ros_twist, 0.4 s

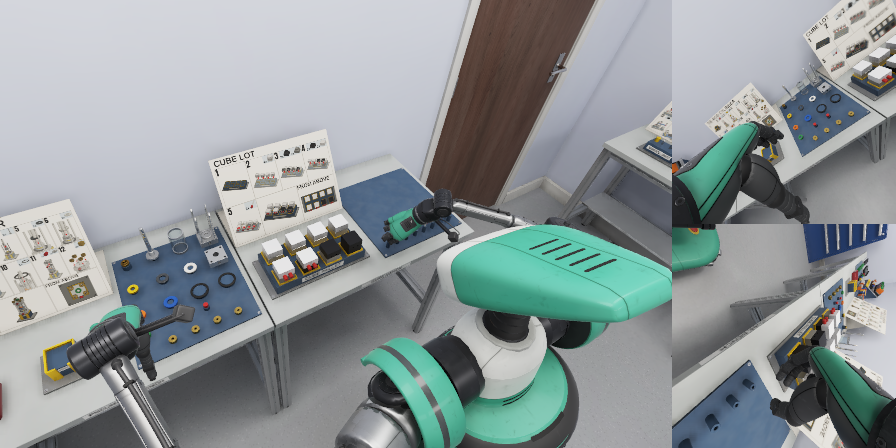R 522 -174 107, 59 -22 -77, -5 95 -31, 25, tips 15 26 125, 24 67 126, 7 66 126, -10 40 66, -21 39 60. L 369 565 332, -1 0 -100, -100 1 1, 96, tips 15 12 123, 21 -106 124, 4 -106 125, -13 -107 122, -28 -104 102. Base. Camera -69 468 1017, 57 -39 -72, -52 -85 6

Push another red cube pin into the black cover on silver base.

right_twist: {linear: {x: 0.023, y: -0.178, z: -0.001}, angular: {x: 0.37, y: 0.48, z: -0.38}}
right_gripper: {position: 0.026}
right_thumb: {thumb_x: 0.000, thumb_y: 0.000, thumb_z: 0.000}
right_index: {index_x: 0.000, index_y: 0.000, index_z: 0.000}
right_middle: {middle_x: 0.000, middle_y: 0.000, middle_z: 0.000}
right_ring: {ring_x: 0.000, ring_y: 0.000, ring_z: 0.000}
right_little: {little_x: 0.000, little_y: 0.000, little_z: 0.000}
left_twist: {linear: {x: 0.000, y: 0.000, z: 0.000}, angular: {x: 0.00, y: 0.00, z: 0.00}}
left_gripper: {position: 0.096}
left_thumb: {thumb_x: 0.000, thumb_y: 0.000, thumb_z: 0.000}
left_index: {index_x: 0.000, index_y: 0.000, index_z: 0.000}
left_middle: {middle_x: 0.000, middle_y: 0.000, middle_z: 0.000}
left_ring: {ring_x: 0.000, ring_y: 0.000, ring_z: 0.000}
left_little: {little_x: 0.000, little_y: 0.000, little_z: 0.000}
cmd_vel: {linear: {x: 0.000, y: 0.000}, angular: {z: 0.000}}
